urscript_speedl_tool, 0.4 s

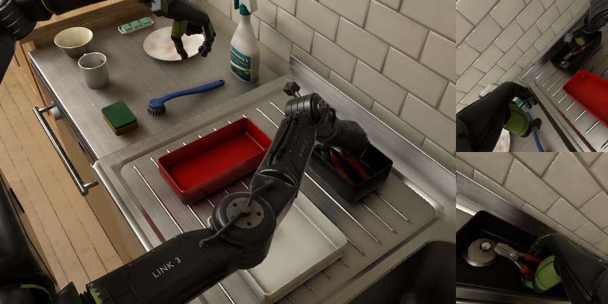R 242 754 695, 6 100 5, 93 -7 35, 42, tips 15 19 124, 24 75 125, 7 77 125, -10 42 56, -22 42 51. L -86 584 864, -1 100 -1, -92 -1 -39, 28, tips 16 -25 124, 24 -68 125, 6 -68 125, -10 -40 66, -21 -39 60. Camera 1688, -1 73 69, 100 2 0

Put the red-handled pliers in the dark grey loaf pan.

speedl(in_tool([-0.004, -0.003, 0.027, 0.00, 0.00, 0.00]), a=5) # right
rq_move(181) # right
set_thumb([0.000, 0.000, 0.000]) # right
set_index([0.000, 0.000, 0.000]) # right
set_middle([0.000, 0.000, 0.000]) # right
set_ring([0.000, 0.000, 0.000]) # right
set_little([0.000, 0.000, 0.000]) # right
speedl(in_tool([0.000, 0.000, 0.000, 0.00, 0.00, 0.00]), a=5) # left
rq_move(181) # left
set_thumb([0.000, 0.000, 0.000]) # left
set_index([0.000, 0.000, 0.000]) # left
set_middle([0.000, 0.000, 0.000]) # left
set_ring([0.000, 0.000, 0.000]) # left
set_little([0.000, 0.000, 0.000]) # left
